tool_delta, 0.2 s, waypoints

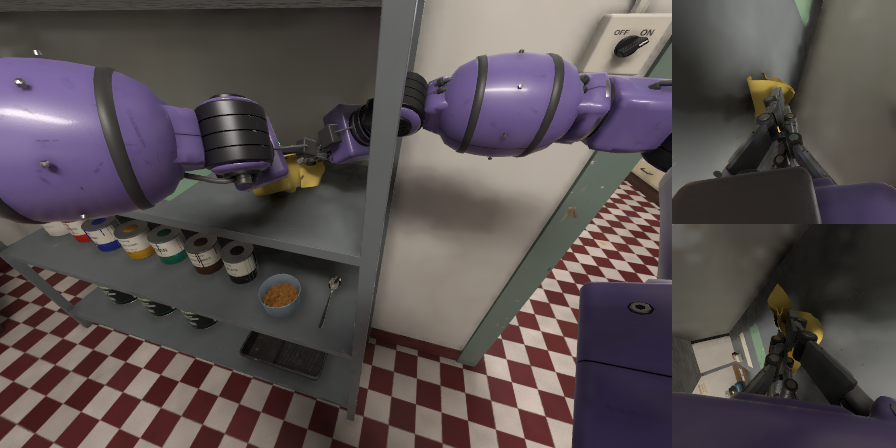R -50 238 538, -59 57 57, 26 80 -54, 0. L -141 228 474, -14 53 84, -35 -82 46, 0. Camera 1232, 0 62 78, 100 0 0

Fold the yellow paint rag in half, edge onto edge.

R501511494501496502500 L500489494
